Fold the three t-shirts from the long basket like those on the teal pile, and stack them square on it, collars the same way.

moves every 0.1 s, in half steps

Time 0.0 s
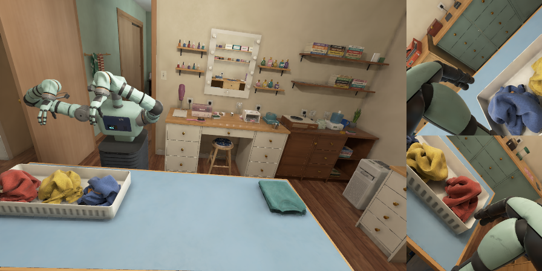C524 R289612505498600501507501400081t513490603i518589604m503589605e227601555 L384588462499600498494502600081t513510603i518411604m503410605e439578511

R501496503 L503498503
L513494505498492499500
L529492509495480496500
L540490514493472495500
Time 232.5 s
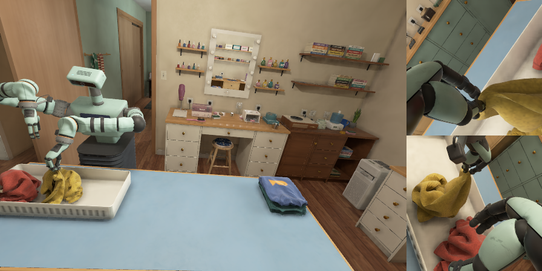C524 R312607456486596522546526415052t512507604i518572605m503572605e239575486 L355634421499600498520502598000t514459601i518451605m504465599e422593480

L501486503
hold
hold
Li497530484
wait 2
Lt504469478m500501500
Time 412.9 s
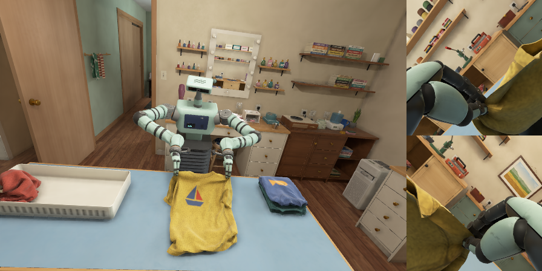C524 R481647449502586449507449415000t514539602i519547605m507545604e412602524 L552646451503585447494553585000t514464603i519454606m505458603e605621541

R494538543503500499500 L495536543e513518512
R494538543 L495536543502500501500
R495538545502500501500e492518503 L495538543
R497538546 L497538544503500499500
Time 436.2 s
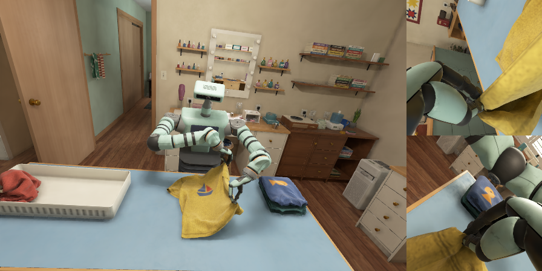C524 R544638473508600499599493508000t515541601i519549606m506544605e450611466 L550637395501591459597508522000t512459601i519453606m502458604e600625481

Rm499488493
hold
Rm500488493
Rt504530480
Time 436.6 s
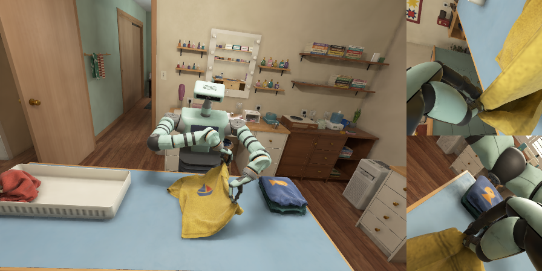C524 R544638473508600499599493508000t514541601i518549606m502542604e450611466 L550637395501591459597508522000t512459601i519453606m502458604e600625481

Ri498471483
hold
Ri497470483
Rt504529479
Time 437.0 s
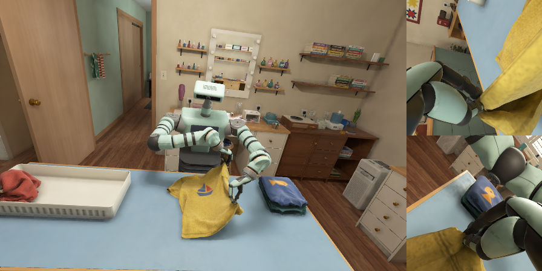C524 R544638473508600499599493508000t515541602i519549606m503543604e450611466 L550637395501591459597509522000t512459601i519453606m502458604e600625481

Rm501488493
Rt504530479
Rm501488493
hold
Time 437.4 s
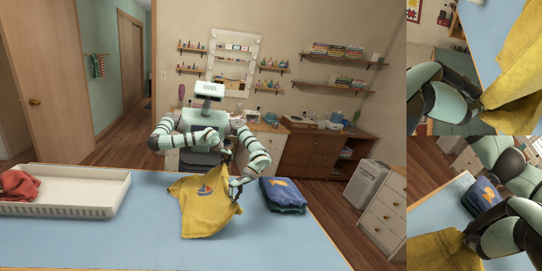C524 R544638473508600499599493508000t515541602i519549606m504543605e450611466 L550637395501591459597508522000t512459601i519453606m502458604e600625481

hold
hold
Ri496469483
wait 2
Rt504531478i496469482
hold
R501484503500500496500 L503484503497500501500
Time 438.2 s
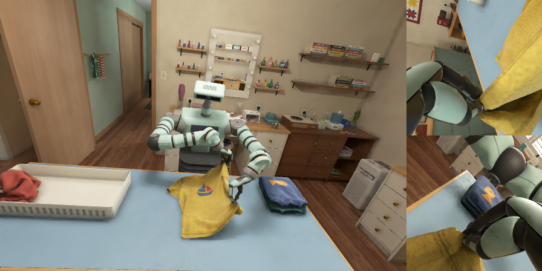C524 R544638473508600499599492508000t515541602i519549607m503542604e450611466 L550637395501591459597509522000t512459601i519453606m502458604e600625481

R508454501500500489500 L512452503490498504500
R513428501502500486500 L518424503484498507500
R514418503502500484500 L520416504484498507500
R514416503501500481500 L521416502485498505500
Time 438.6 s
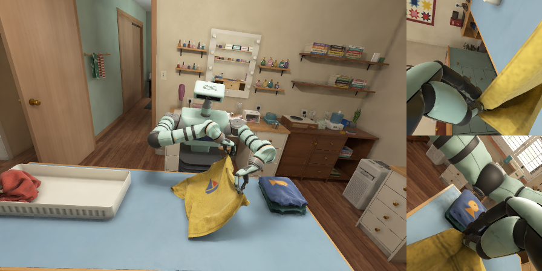C524 R548623473519598500598481508000t515541602i519549607m503542604e450607466 L554621395498586449596516522000t512459601i519453606m502458604e604621482

R513416501501500481500m501488493 L521418502485498505500
R513418501501502481500 L521420502484498507500
R513418501501502481500 L521418502484500507500
R513418501500500483500 L521418502483498506500
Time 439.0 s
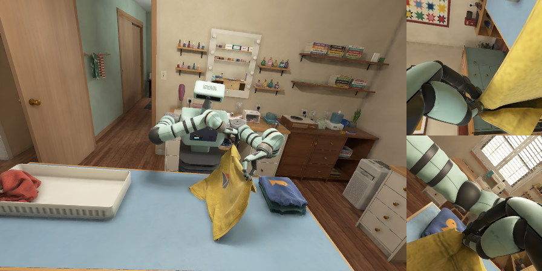C524 R552605473533594501594467507000t515541602i519549607m504542605e452601467 L559602395494579440595523521000t512459601i519453606m502458603e607615482

R514418502500500483500 L518418503483498506500
R514420503501500481500 L518418503484498507500
R512420503501500481500 L521418502484498507500
R513420501501500481500 L522420500483498506500
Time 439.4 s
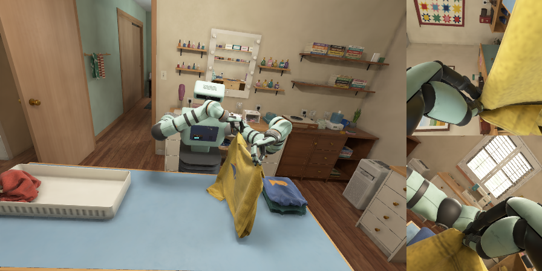C524 R556587473545589502589455507000t515541602i519549607m504542605e455595467 L564584394492571430593530519000t512458601i519453606m502458603e608608483

R514418502501500481500 L521418502483498506500
R514418503501500481500 L521418502484498507500
R514420503501500481500 L520420504484498507500
R514420502501502481500 L518420503483498506500
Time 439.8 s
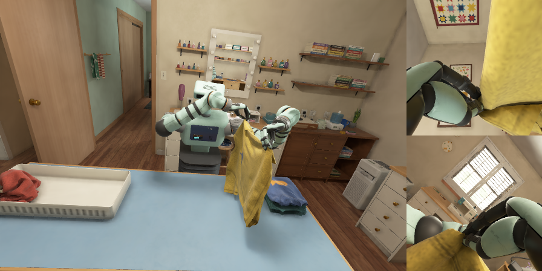C524 R560570473557582503582443506000t515541602i519549607m504542605e460590468 L569566394489562422592537516000t512458601i519453606m502458603e607600483

R514418502501502481500 L519418501483496506500
R509430504500500485500 L516432502487496506500
R502464505499500491500 L507464503493498501500
hold
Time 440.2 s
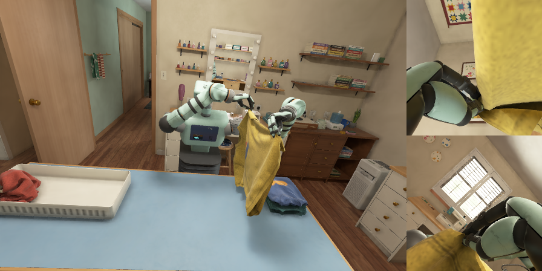C524 R563558473564577503577436506000t515541602i519549607m504542605e464585470 L572554394489555418590540515000t512458601i519453606m502458603e606594483

hold
R497498501
hold
L498494506
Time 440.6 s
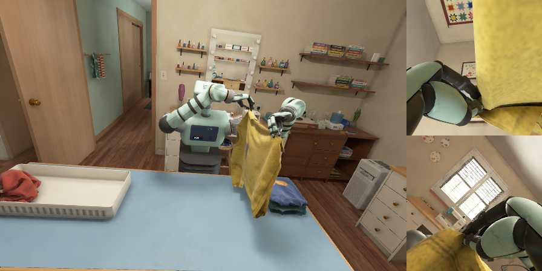C524 R563558473564577503577436506000t515542602i519549607m504542605e464585470 L572555394489555417590540515000t512458601i519453606m502458603e606594483

L495494507
hold
hold
hold
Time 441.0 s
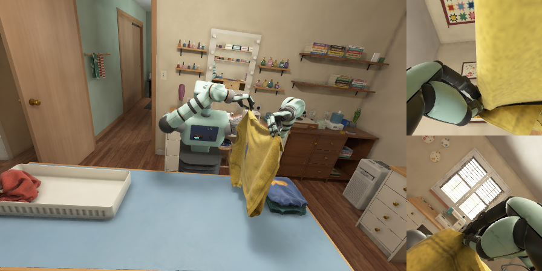C524 R563558473564577503577436506000t515542602i519549607m504542605e464585470 L572554394489555417590540515000t512458601i519453606m502458603e606594483

hold
hold
hold
hold
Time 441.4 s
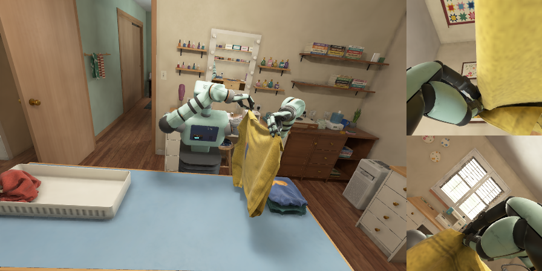C524 R563559473564577503577436506000t515542602i519549607m504542605e464585470 L572554394489555417590540515000t512458601i519453606m502458603e606594483

hold
hold
hold
hold
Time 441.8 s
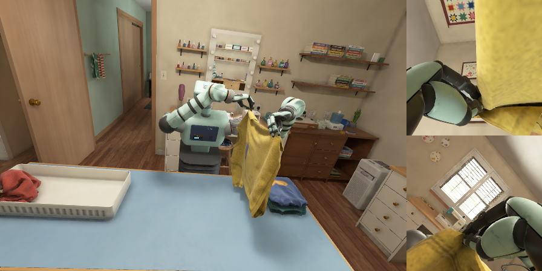C524 R563559473564577503577436506000t515542602i519549607m504542605e464585470 L572554394489555417590540515000t512458601i519453606m502458603e606594483

hold
hold
hold
hold
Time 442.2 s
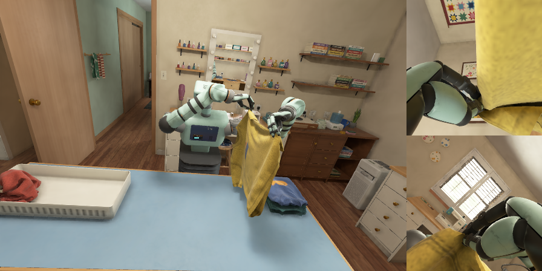C524 R563559473564577503577436506000t515542602i519549607m504542605e464585470 L572554394489555417590540515000t512458601i519453606m502458603e606594483

hold
hold
hold
hold
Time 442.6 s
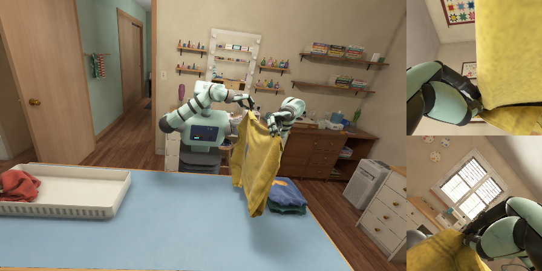C524 R563559473564577503577436506000t515542602i519549607m504542605e464585470 L572554394489555417590540515000t512458601i519453606m502458603e606594483

hold
hold
hold
hold
hold
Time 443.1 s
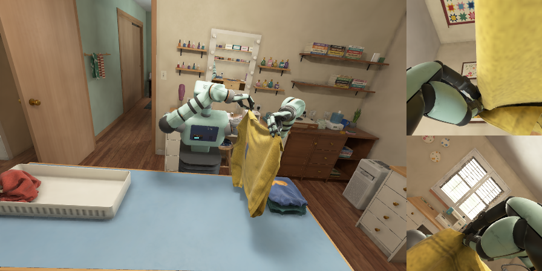C524 R563559473564577503577436506000t515542602i519549607m504542605e464585470 L572554394489555417590540515000t512458601i519453606m502458603e606594483

hold
hold
hold
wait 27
R494516504499500502500 L493514501502502494500
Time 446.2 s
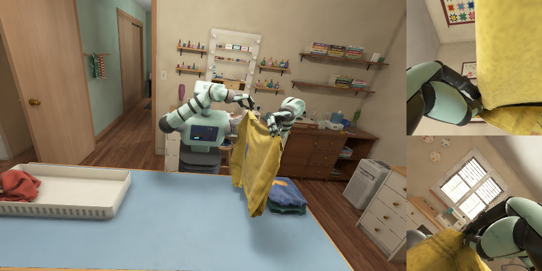C524 R562559473564577503577436506000t515542602i519549607m504542605e464585470 L572555394489555418591540515000t512458601i519453606m502458603e606594483

R491538505499500504500 L488532502506502491500
R490544503500500504500 L487538499508502490500
R488542502500500504500 L486538498507502488500
R476540501498500506500 L472538500507500488500
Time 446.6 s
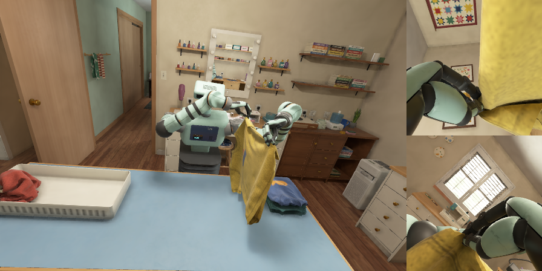C524 R560569473561579502579439506000t515542602i519549607m504542605e460591468 L569564393493561421594531515000t512458601i519453606m502458603e606597483

R461540501500498506500 L457538500506500490500
R452540500500498506500 L448540501506500491500
R451540498500500506500 L449540499504500491500
R453540498500500506500 L452540500504502491500
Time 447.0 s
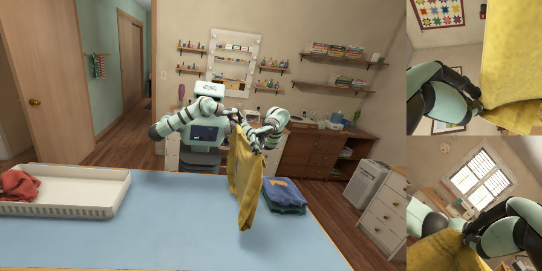C524 R550579472558582502581442506000t515542602i519549607m504542605e451597467 L558574393497564423596524516000t512458601i519453606m502458603e603601481

R453540498500500506500 L452542500506502491500
R453540498500500506500 L453540498506500491500
R453540498500498506500 L451538499506500490500
R453542498500498506500 L452538500506500490500
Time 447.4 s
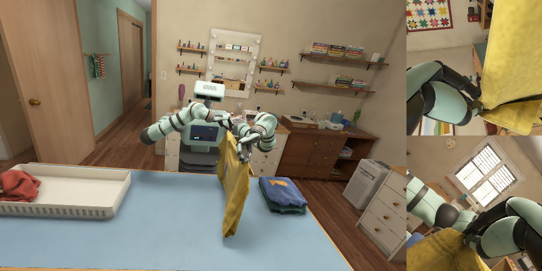C524 R540589471555584502583445507000t515542602i519549607m504543605e441604468 L548584392502568426597516517000t512458601i519453606m502458603e599604479

R455542499 L454540501504500491500
R455540499500500506500 L454540501504500491500
R455540499501500507500 L452540500506502491500
R455542499501500507500 L452540500506502491500
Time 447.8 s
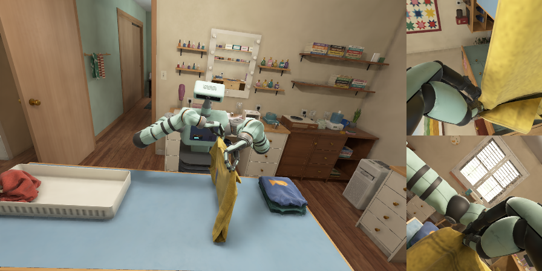C524 R529599470551586502585449507000t515542602i519549607m504543605e430611471 L537594391506570429598508517000t512458601i519453606m502458603e593606477

R457538500500500506500 L457538500504500491500
R473520502 L474520500502500494500
R493504501 L492504503
hold
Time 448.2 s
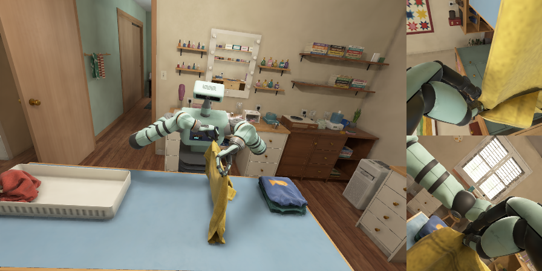C524 R524603470550587502586450507000t515542602i519549607m504543605e425615473 L532599391509571430598505517000t512458601i519454606m502458603e589607476

R505498504
hold
hold
L501496503
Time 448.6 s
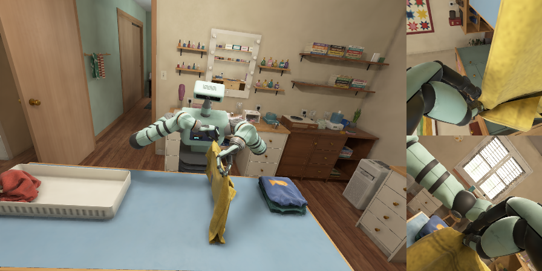C524 R524604470550587502587450507000t515542602i519549607m504543605e425615473 L533599391509571430598505517000t512458601i519454606m502458603e589607476

R502496501 L502496501
hold
hold
hold
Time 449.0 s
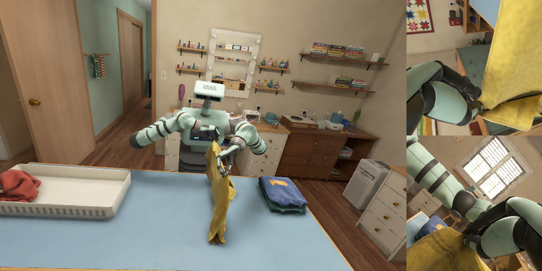C524 R525603470550587502587450507000t515542602i519549607m504543605e425615473 L533599391509571430598505517000t512458601i519454606m502458603e589607476

hold
hold
hold
R501498503
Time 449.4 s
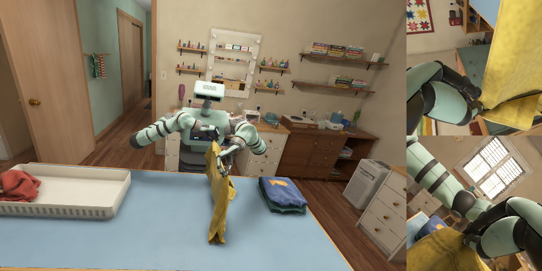C524 R525603470550587502587450507000t515542602i519549607m504543605e425615473 L533599391509571430598505517000t512458601i519454606m502458603e589607476

R503498503 L505496504 B500499500
R505498504 L507496505 B500498500
R507496503 L507498505 B500497500
R509496504 L507498503 B500495500
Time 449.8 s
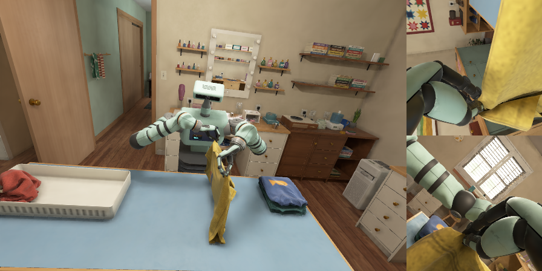C524 R525603470550587502587450507000t515542602i519549607m504543605e425615473 L533599391509571430598505517000t512458601i519454606m502458603e589608476

R511496504 L511496504 B501494500
R511498504 L513496505 B501493500
R516498504 L516498504 B500492500
R519496506e523506492 L519498506 B500491500
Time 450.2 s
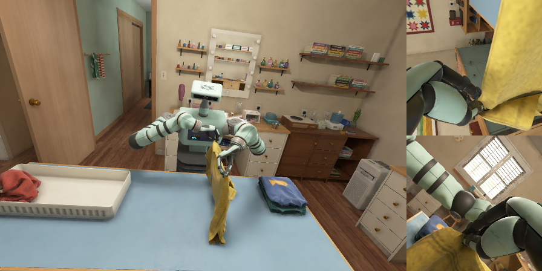C524 R525604470549587502587451507000t515542602i519549607m504543605e425614471 L533599391509571430598505517000t512458601i519454606m502458603e588608476

R521496506 L521496506 B501489500
R521498506 L521496506 B501488500
R522498505 L522496505 B501488500
R526496506 L526496506 B500487500
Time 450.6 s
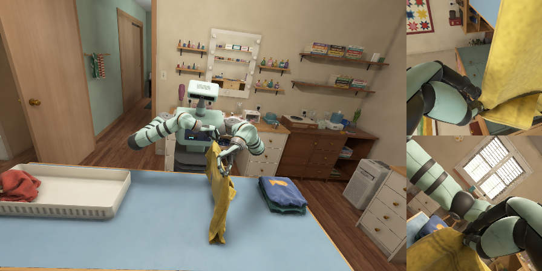C524 R525604470549587502587450507000t515542602i519549607m504543605e424614469 L533599390509571430598505517000t512458601i519454606m502458603e587609476

R527496507 L527498507 B500486500
R527496509 L529496509 B501486500
R527498507 L527496507 B501485500
R530498506 L531498504 B501484500
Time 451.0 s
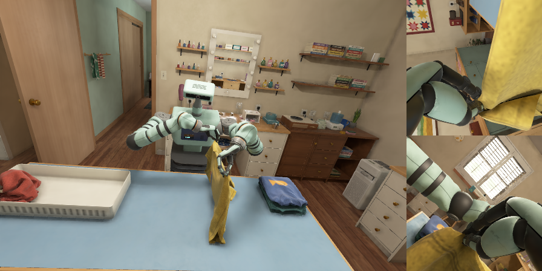C524 R525604470549587502587451507000t515542602i519549607m504543605e423613466 L533599391509571430598505517000t512458601i519454606m502458603e585610477

R530496506 L530498506 B501484500
R530496506 L529496508 B501484500
R531496508 L531494508 B501484500
R531496508 L531496508 B501484500
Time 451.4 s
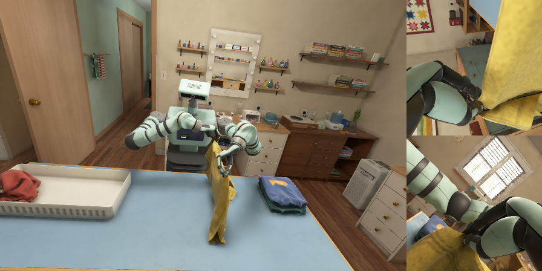C524 R525603470549587502587451507000t515542602i519549607m504542605e423612464 L533599391509571430598505517000t512458601i519454606m502458603e582611478

R531498508 L532498506 B501484500
R530498506 L530496506 B500484500
R530496506 L530496506 B500484500
R529496508 L529496508 B501484500
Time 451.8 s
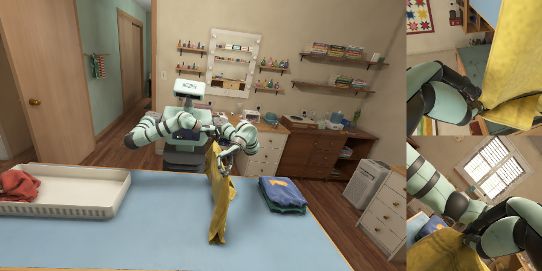C524 R525603470549587502587451507000t515542602i519549607m504542605e422610463 L533599391509571430598505517000t512458601i519454606m502458603e579611480

R529498508 L529496508 B501484500
R526498504 L528498505 B501485500
R526496506 L526498506 B501486500
R525496508 L526496506 B501486500
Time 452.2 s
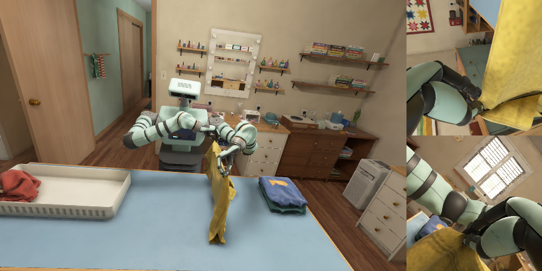C524 R525604470549587502587451507000t515542602i519549607m504542605e421609462 L533599391509571430598505517000t512458601i519454606m502458603e576612481

R523496507 L526496506 B501487500
R521496506 L521496506 B500488500
R521496506 L521496506 B500489500
R519496506 L519496507 B501490500
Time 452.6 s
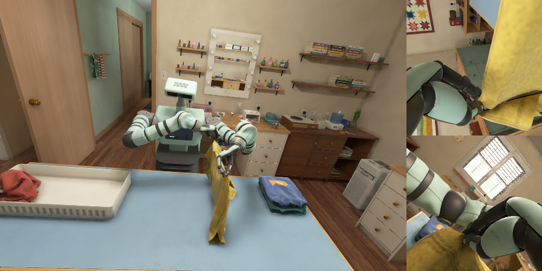C524 R525603470549587502587451507000t515542602i519549607m504542605e421608461 L533599391509571430598505517000t512458601i519454606m502458603e573612482

R516498504 L516496504 B501490500
R514498503 L514498502 B500491500
R509496504 L511496504 B500493500
R509496506 L510494506 B500494500
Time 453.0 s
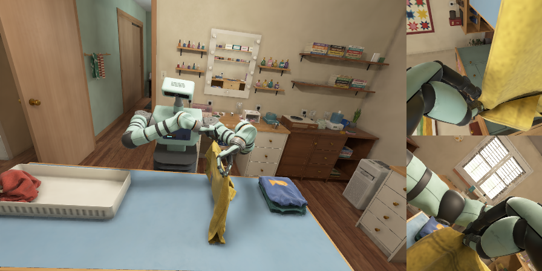C524 R525603470549587502587450507000t515542602i519549607m504542605e420608461 L533599391509571430598505517000t512458601i519454606m502458603e571612482

R509498506 L509496506 B500495500
R505498504 L505498504 B501497500
R501496503 B501498500
L500498500
